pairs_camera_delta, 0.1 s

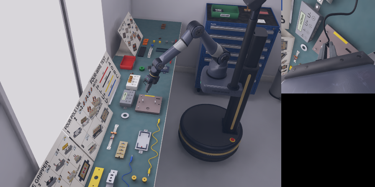R 50 -34 1924, -34 78 53, 69 -18 70, 11. Base. Camera 1335, 0 -76 -65

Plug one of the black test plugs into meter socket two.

position x=-28 y=+3 z=-24 rotation rx=+9.6 ry=-10.2 rz=-0.4 grip=-11 | base forward=+0 left=+0 turn_left=+0.0
